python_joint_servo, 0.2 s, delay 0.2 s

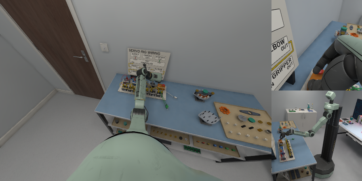R joints 13 38 74 -46 -83 96, 763 -316 141, 46 -26 -85, -28 -95 13, 6, tips 20 38 148, 21 74 150, 8 52 83, -13 48 76. Torso joints 621. Base. Head -8 50. Camera 107 -10 778, 64 -9 -76, -13 -99 0
arm.servo_j([0.225, 0.663, 1.287, -0.801, -1.454, 1.672])
arm.gripper.move(0.006)
arm.move_thumb(0.020, 0.038, 0.148)
arm.move_index(0.021, 0.074, 0.150)
arm.move_middle(0.008, 0.052, 0.083)
arm.move_ring(-0.013, 0.048, 0.076)
torso.move(0.621)
base.move(0.000, 0.000, 0.000)
head.move(-0.133, 0.869)

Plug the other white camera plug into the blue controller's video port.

arm.servo_j([0.341, 0.729, 1.213, -0.764, -1.396, 1.045])
arm.gripper.move(0.007)
arm.move_thumb(0.019, 0.038, 0.148)
arm.move_index(0.020, 0.075, 0.150)
arm.move_middle(0.008, 0.052, 0.086)
arm.move_ring(-0.013, 0.049, 0.079)
head.move(-0.131, 0.869)
